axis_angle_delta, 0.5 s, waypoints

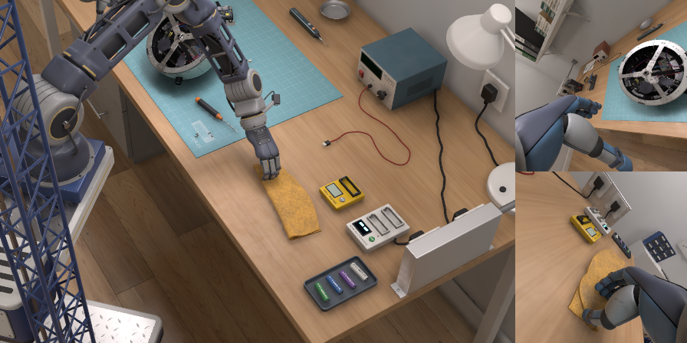R 441 -561 766, -5 -4 -100, -76 -65 7, 34, tips 12 16 104, 18 62 106, 3 62 105, -11 63 102. L 631 -94 993, 0 0 -100, -100 0 0, 81, tips 13 10 103, 18 -89 104, 3 -89 105, -11 -90 102. Camera -909 -828 2313, 65 14 -75, 24 -97 2

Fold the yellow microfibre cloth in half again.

right position: -0.1 0.0 -0.2; rotation: -0.16 0.95 -0.26 0.1; gripper: 1.6; thumb: 0.1 0.7 0.1; index: 0.0 -1.2 0.0; middle: 0.0 -1.0 0.0; ring: 0.0 -1.0 0.0
left position: 0.0 0.0 0.0
